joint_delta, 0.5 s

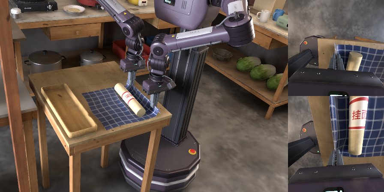R joints 81 22 -113 110 -67 -15 107, 330 -53 43, -3 1 -100, 94 -34 -4, 2. L joints 83 34 -113 104 -66 -11 49, 401 135 43, -3 2 -100, 94 -34 -3, 2. Torso joints 765. Camera 1340 706 774, -70 -47 -54, -61 78 12

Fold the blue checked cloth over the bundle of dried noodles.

R519531524474493583445501 L517458519434451578485501
